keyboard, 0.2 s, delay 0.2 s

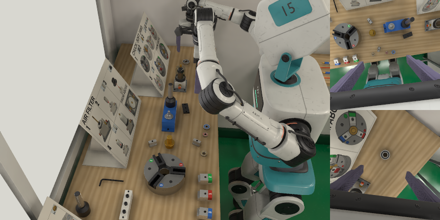R 131 978 1493, -1 100 -5, 95 3 31, 128. L 124 766 952, 0 100 0, 13 0 99, 128. Base. Camera 1105, -1 70 71, 100 1 0

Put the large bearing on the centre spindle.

R> a1 w1
